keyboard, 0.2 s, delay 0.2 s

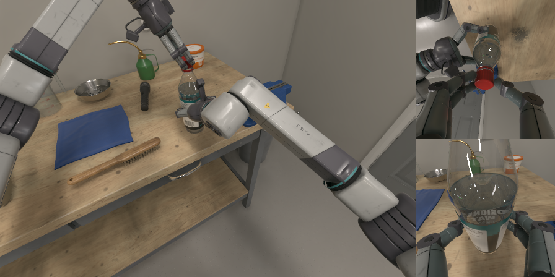R -66 369 509, -38 46 81, 91 0 43, 64, tips 0 -40 145, 12 41 146, -12 40 147. L -72 216 516, 44 89 9, -27 4 96, 30, tips 0 23 145, 12 -24 146, -12 -24 147. Camera 1364, -3 71 70, 100 5 0

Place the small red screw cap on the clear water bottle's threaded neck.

R> x15 L> z22 thumb 0 9 0 index 0 -9 0 middle 0 -7 0
